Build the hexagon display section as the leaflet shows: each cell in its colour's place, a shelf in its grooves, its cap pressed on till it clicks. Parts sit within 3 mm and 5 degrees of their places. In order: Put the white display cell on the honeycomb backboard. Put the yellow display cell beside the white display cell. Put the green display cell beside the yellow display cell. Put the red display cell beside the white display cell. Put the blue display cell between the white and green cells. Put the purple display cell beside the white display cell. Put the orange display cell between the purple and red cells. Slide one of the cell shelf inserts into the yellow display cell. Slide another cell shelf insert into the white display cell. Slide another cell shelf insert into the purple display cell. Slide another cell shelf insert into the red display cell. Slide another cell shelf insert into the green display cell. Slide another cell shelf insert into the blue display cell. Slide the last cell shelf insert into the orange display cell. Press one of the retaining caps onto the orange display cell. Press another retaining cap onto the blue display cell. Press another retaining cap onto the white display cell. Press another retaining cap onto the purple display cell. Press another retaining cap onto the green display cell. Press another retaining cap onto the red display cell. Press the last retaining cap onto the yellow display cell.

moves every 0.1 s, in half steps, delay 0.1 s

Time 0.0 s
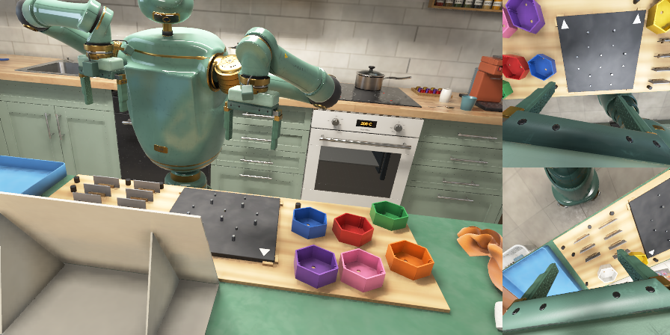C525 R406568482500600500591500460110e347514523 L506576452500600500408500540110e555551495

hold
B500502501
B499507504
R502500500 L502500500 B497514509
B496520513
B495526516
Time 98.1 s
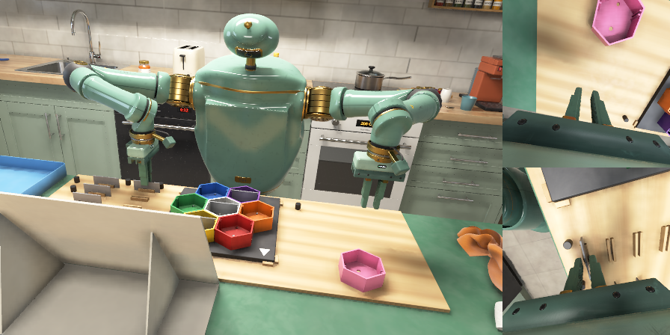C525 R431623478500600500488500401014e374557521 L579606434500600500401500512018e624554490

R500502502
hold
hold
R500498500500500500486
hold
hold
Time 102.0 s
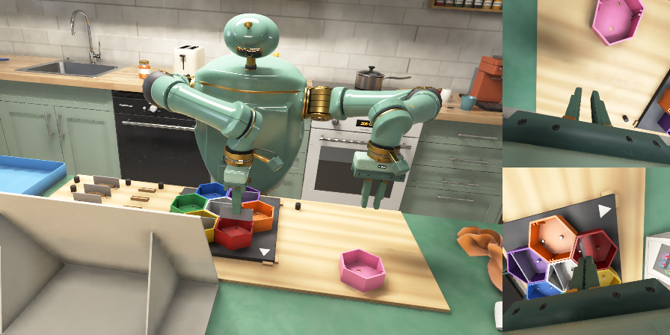C525 R498611427499600499488499401002e446552477 L580606434500600500401500512018e624554490

R500508502
R500508502
R500508500
R500508500
hold
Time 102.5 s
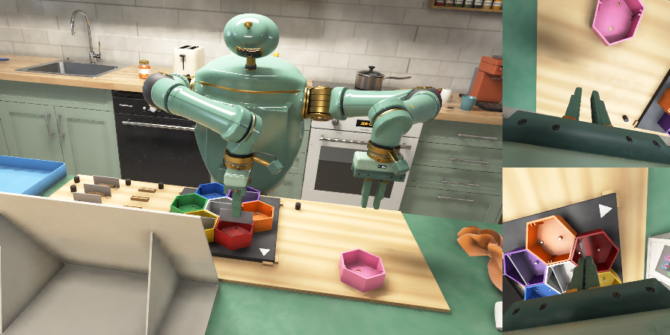C525 R499613427499600499488499401002e446553476 L579606434500600500401500512018e624554490

hold
hold
R500510502
R500520502
R500522500
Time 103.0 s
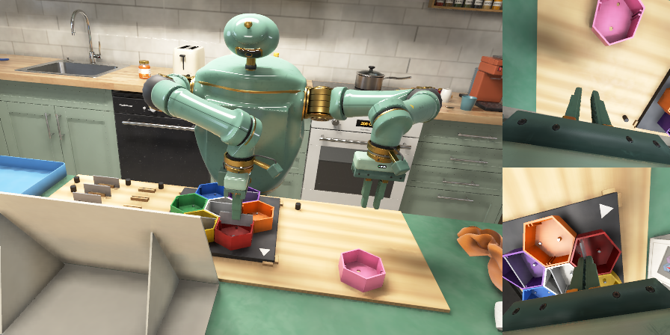C525 R499616427499600499488499401002e446554476 L580606434500600500401500512018e624554490

R498520500
R500518502
R500514502
hold
hold
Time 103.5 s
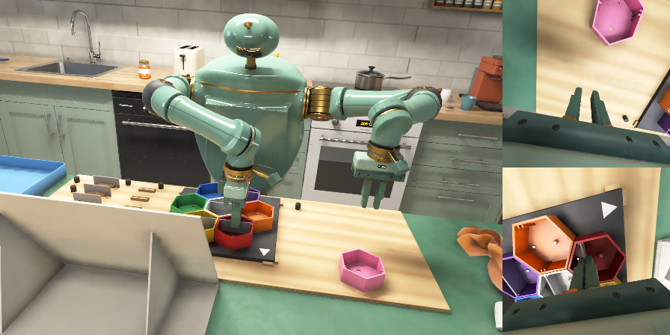C525 R499620427499600499488499401002e446557476 L579606434500600500401500512018e624554490

R500500502502500500515
R500500502502500500512
hold
hold
hold
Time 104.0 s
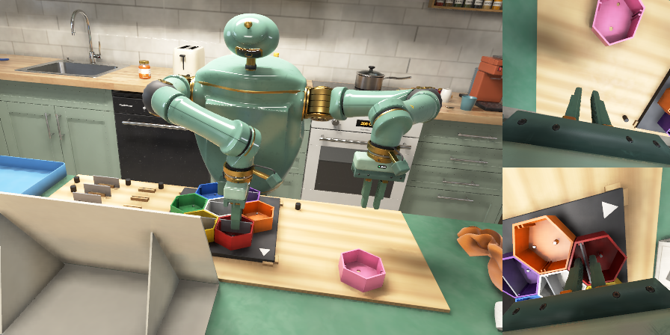C525 R499621427500600500488500401014e446557476 L579606434500600500401500512018e624554490

R500492500
R500484500
R500476502
R494472503
R473470511
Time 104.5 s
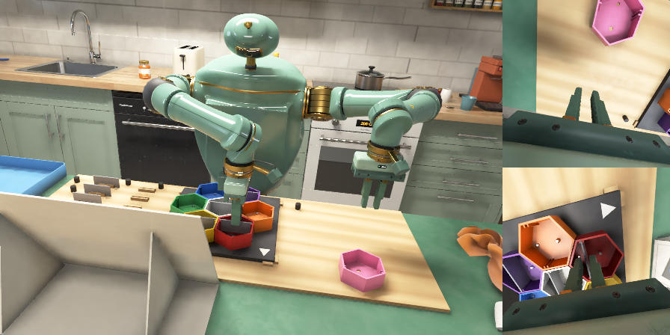C525 R499618427500600500488500401014e446556476 L579606434500600500401500512018e624554490

R450474522
R425480531
R408486538
R400490541
R399494543
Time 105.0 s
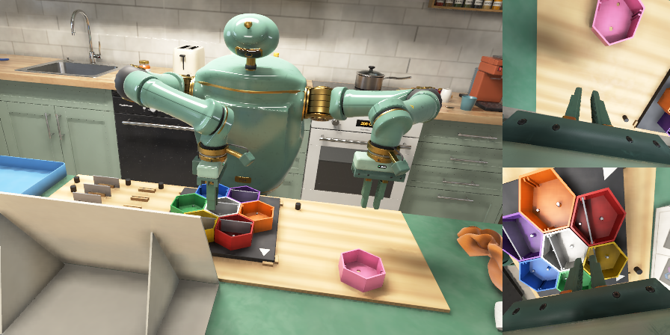C525 R481612435500600499488499401014e428550479 L579606434500600500401500512018e624554490

R399496543
R399498543
R399498543
R399500543
R399502543
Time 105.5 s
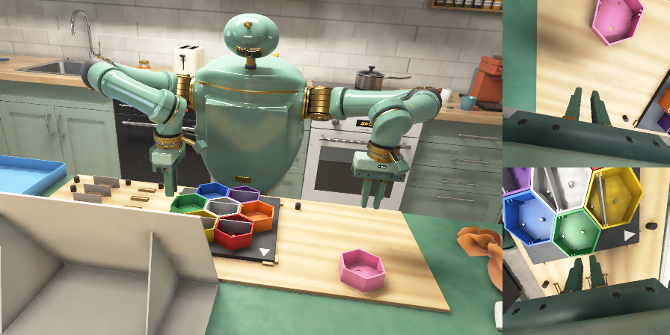C525 R454611446500600500488500401014e401548491 L579606434500600500401500512018e624554490

R401502543
R401504543
R399506543
R399508543
R400510541500500500500
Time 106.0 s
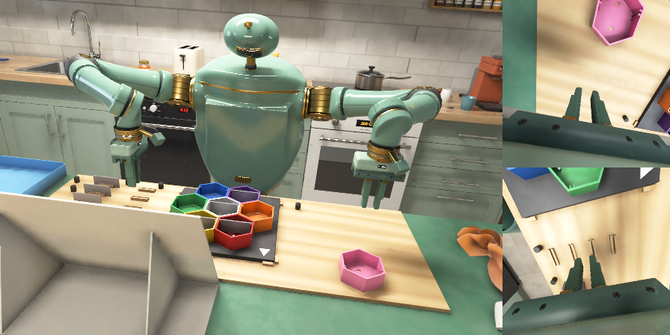C525 R427612457500600500488500401014e381550510 L579606434500600500401500512018e624554490

R402512540
R408514540
R424516534
R441518526
R458520517
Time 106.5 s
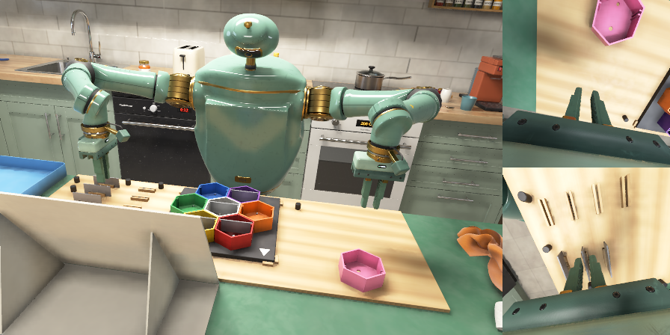C525 R403616467501600500488500401014e370556530 L579606434500600500401500512018e624554490

R471520512
hold
R496504502
hold
hold
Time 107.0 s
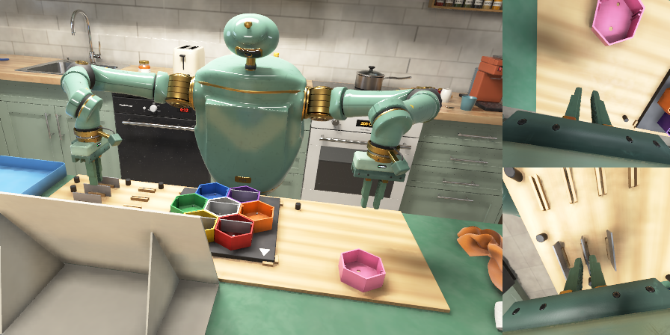C525 R398620469500600500488500401014e368559535 L579606434500600500401500512018e624554490

R500510500
R500520500500502502500
R500520502
R500516502
R500510502
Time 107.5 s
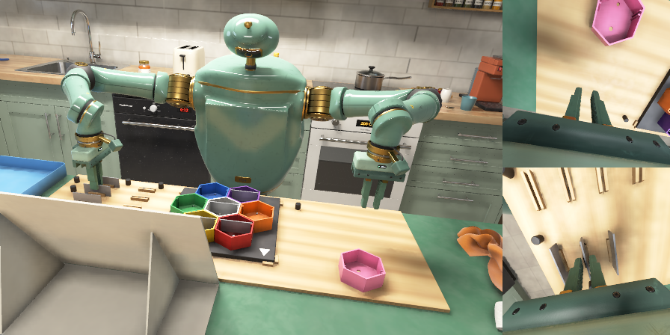C525 R398623469499600500487500401014e368560534 L579606434500600500401500512018e624554490

hold
hold
hold
R500498500500500500486
hold
hold
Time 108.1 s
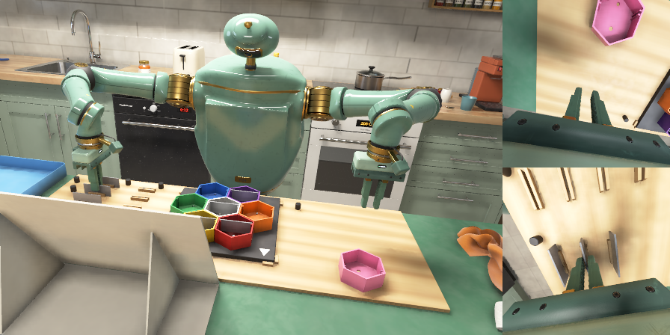C525 R398624469499600500487500401009e368560534 L579606434500600500401500512018e624554490

hold
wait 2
R500494502
R500486502
R500480500
R504474500
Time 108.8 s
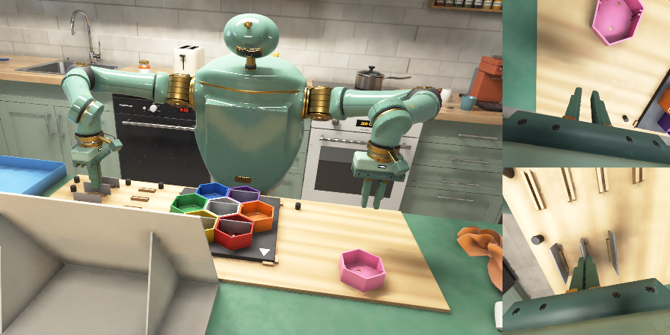C525 R398622469499600500487500401002e368560534 L579606434500600500401500512018e624554490

R518464496
R537454491e510474481
R566454484e519462459
R590462479e527462442
R600472475e534468433
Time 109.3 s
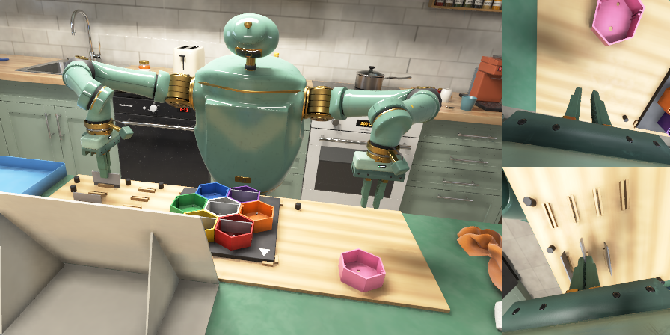C525 R409612466499600500487500401002e371554529 L579606434500600500401500512018e624554490

R603480473e541470428
R605486473
R605488473
R606492475
R605496473
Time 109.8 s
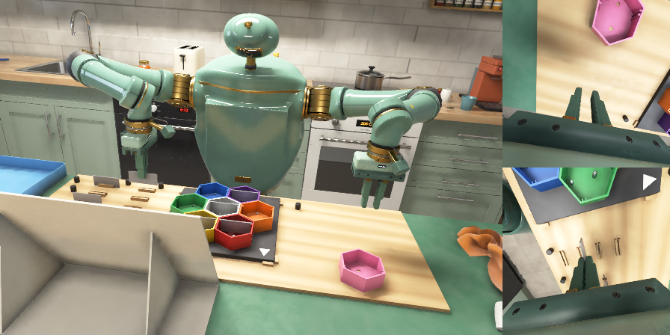C525 R434607459499600501487500401002e383547509 L579606434500600500401500512018e624554490

R603500473
R600504475
R582508480498500498500
R565510484
R545514486
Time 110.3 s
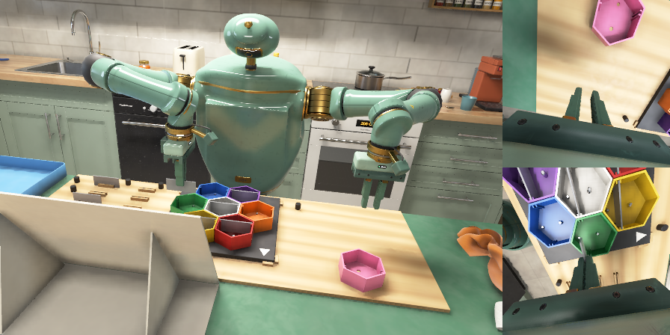C525 R463608452499600500487500401002e402545492 L580606434500600500401500512018e624554490

R529516492
R516510496
hold
hold
hold
R498504502500498500500
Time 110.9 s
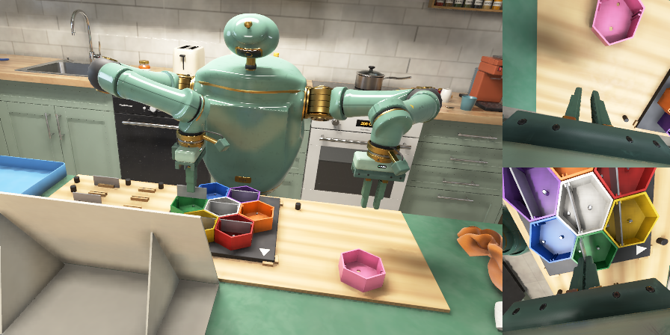C525 R468611450499600500487500401002e407547487 L579606434500600500401500512018e624554490

R496506500
R496508500502498500500
R498508500
R500508502
R500508502
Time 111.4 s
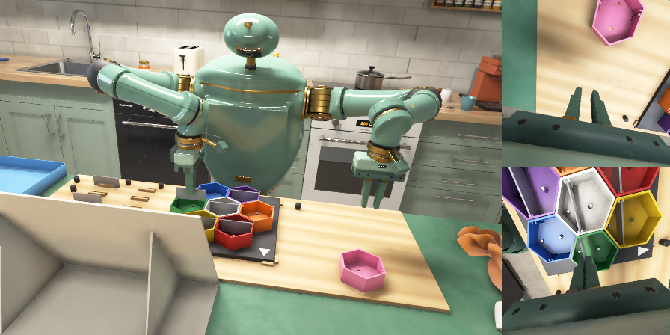C525 R468613450500600501489501401002e407548487 L579606434500600500401500512018e624554490

hold
R500502502
hold
hold
R500508500
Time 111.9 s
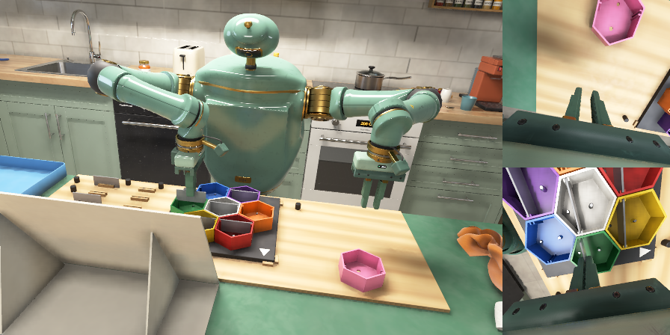C525 R468614450500600501489501401002e407549487 L579606434500600500401500512018e624554490

R500520500
R500524500
R500520502
R500516502
R500512500
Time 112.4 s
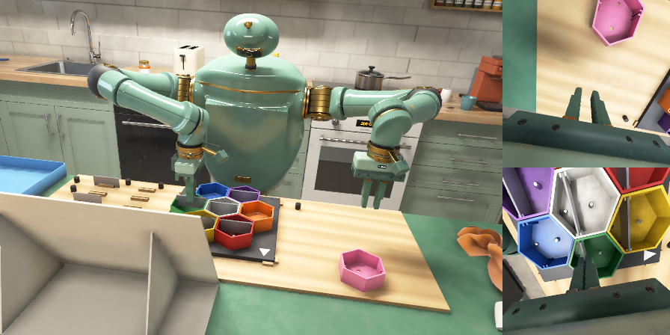C525 R468619450499600501489501401002e407552486 L579606434500600500401500512018e624554490

R500506500
hold
hold
R500500502500500500514
R500500502500500500512
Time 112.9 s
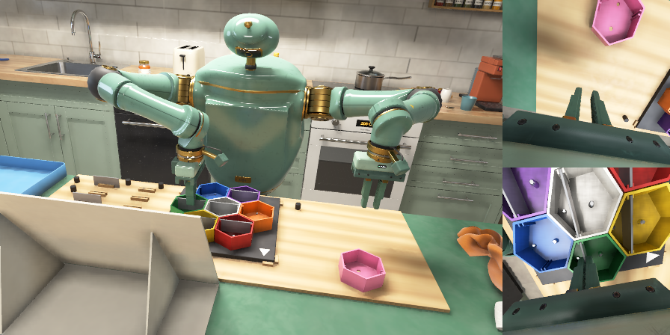C525 R468620450499600501489501401003e407553486 L579606434500600500401500512018e624554490

hold
hold
R500496500
R498488500
R500480502
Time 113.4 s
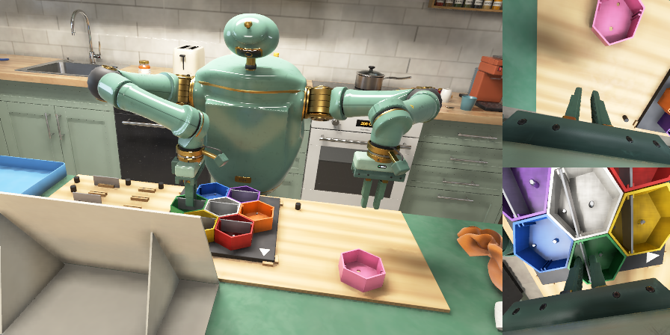C525 R468620450499600501489501401014e407553486 L579606434500600500401500512018e624554490

R500474502
R487472508
R464470517
R437474530
R414482541
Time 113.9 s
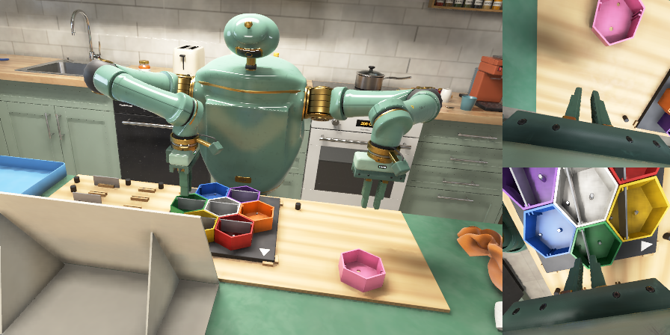C525 R463613452500600500489500401014e404549489 L580606434500600500401500512018e624554490

R403490546500500500500
R399494547
R399498547
R399500547
R399504549
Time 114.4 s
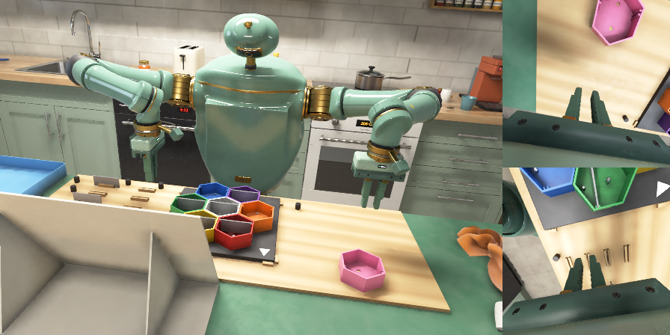C525 R436611465500600500489500401014e383549508 L579606434500600500401500512018e624554490

R399508549
R401510547
R403514544500502502500
R414518541
R432520535500500502500
